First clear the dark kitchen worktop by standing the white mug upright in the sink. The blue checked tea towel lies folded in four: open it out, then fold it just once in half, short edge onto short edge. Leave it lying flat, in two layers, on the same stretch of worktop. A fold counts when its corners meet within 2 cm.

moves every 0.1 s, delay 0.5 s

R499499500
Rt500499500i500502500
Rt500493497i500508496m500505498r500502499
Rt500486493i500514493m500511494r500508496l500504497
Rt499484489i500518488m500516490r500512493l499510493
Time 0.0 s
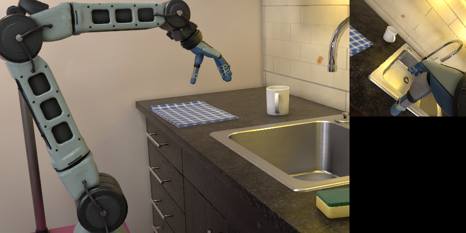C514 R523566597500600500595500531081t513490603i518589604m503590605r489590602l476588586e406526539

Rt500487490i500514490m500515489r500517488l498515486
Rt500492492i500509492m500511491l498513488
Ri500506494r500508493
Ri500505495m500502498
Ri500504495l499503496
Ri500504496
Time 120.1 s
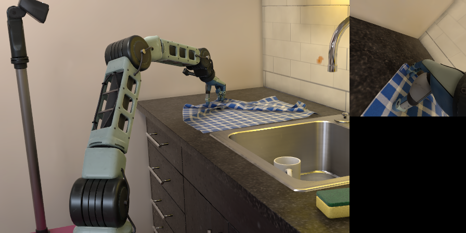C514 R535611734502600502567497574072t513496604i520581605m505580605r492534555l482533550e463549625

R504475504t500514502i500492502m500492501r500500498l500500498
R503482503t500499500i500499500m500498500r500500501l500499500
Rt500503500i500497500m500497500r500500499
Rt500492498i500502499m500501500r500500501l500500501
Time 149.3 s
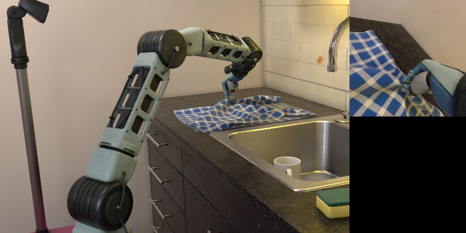C514 R546603700499600501453499588000t513530605i520540605m506541606r491536547l482535543e490543603

hold
R498508503500502500500t502520492i497492496m498491495
R497516505501504500500t503530486i495487493m497487492r500500501l500500501e495501505
R497516505501504500500t505536480i493484491m497484489
R497511503
R498506502500501500500t503528487i496490495m498489493r500500501l500500501
R498502502t501513495i498499498m499498497r500498503l501498503
R498502503t500498499i500508500m500509500r500499504l500499503
R498502502t500500499i500506500m500506500l501499505
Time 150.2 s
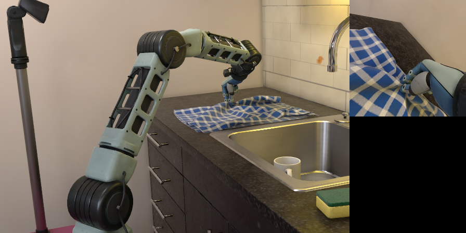C514 R546608702499600501457498590000t513531605i520539604m506541606r491536547l482535543e489543605

R498501502t500493500i499511500m501511500r500500502
R498500502i500507500m500506500r500500502
R498500502t501490500i500507500m500506500
R498500502t501490500m500504500r500500502l500500501
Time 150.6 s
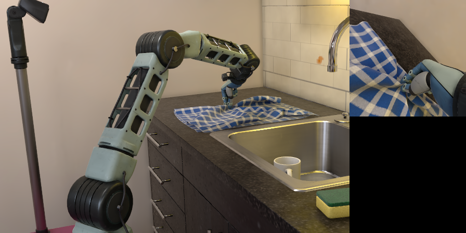C514 R545610703499600501458498591000t512532605i520542605m505542605r491534550l482534545e489544606

R498500502t501489500i500504500m500504500
R498500501t501489500i500505500m500505500
R498500501t500491501r500499501
R498499501t500493501
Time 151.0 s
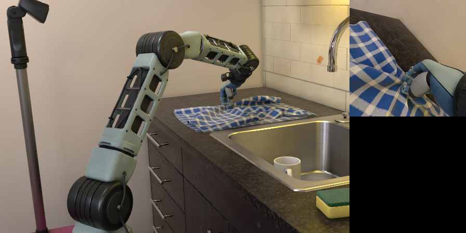C514 R545610704499600501458498591012t512528604i520552605m505553605r491534553l482533549e489544606

R499494501
R499490500t500503500i500499500m500499500
R499491499t501512498i500496499m500496499r500501498l500500498
Rt501520497i499493499m500493498r500500497
